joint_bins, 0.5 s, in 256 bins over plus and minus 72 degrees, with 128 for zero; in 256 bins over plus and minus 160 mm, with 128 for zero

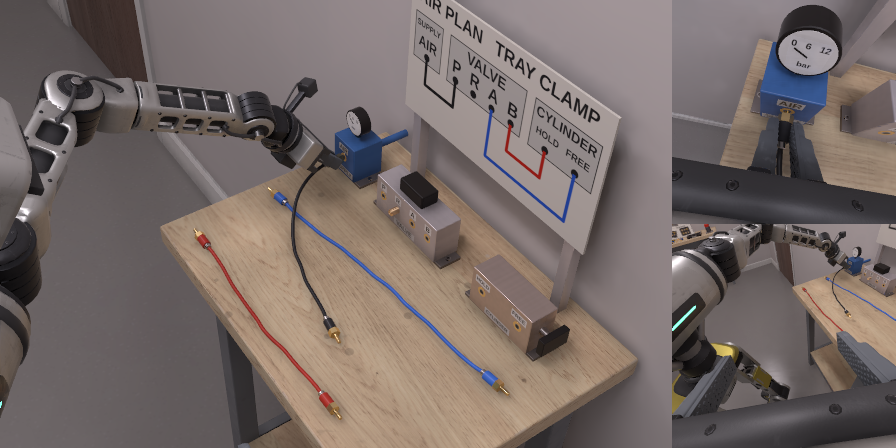R joints 59 33 -25 116 -58 89 -30, 311 -51 333, -31 84 -44, 93 37 5, 110. L joints 82 93 -106 69 -98 26 23, 400 737 54, 55 40 -73, 59 -81 0, 13. Torso joints 412. Base. Camera 472 -478 1079, -4 72 -70, 100 5 0

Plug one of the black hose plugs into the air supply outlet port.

128 128 128 128 128 128 128 255 128 126 128 124 132 128 125 0 128 128 128 128
